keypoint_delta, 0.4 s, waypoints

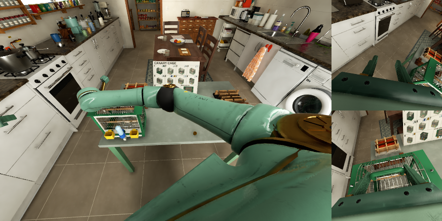R -279 401 468, -3 61 79, 100 0 4, 90. L -597 319 241, -44 57 69, 84 -1 54, 50. Base. Head -33 47. Camera 695, 0 74 68, 100 0 0

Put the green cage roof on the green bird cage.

R500510500510500500490500500 L500500500 B500500500
